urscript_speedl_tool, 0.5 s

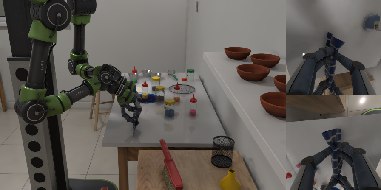R -48 638 1293, 30 95 0, -95 30 -1, 2, tips 0 -9 144, 12 10 146, -12 10 146. L -49 638 1412, 31 95 0, 95 -31 1, 0, tips 0 6 144, 12 -7 145, -12 -7 146. Base. Camera 728, 0 37 93, 100 1 0

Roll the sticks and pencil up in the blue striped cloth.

speedl(in_tool([0.001, 0.019, 0.010, 0.17, -0.01, 0.00]), a=5) # right
rq_move(255) # right
set_thumb([0.000, 0.000, 0.000]) # right
set_index([0.000, 0.000, 0.000]) # right
set_middle([0.000, 0.000, 0.000]) # right
speedl(in_tool([0.000, -0.019, 0.009, -0.18, -0.01, 0.00]), a=5) # left
rq_move(255) # left
set_thumb([0.000, 0.000, 0.000]) # left
set_index([0.000, 0.000, 0.000]) # left
set_middle([0.000, 0.000, 0.000]) # left
set_base([0.000, 0.000, 0.000])
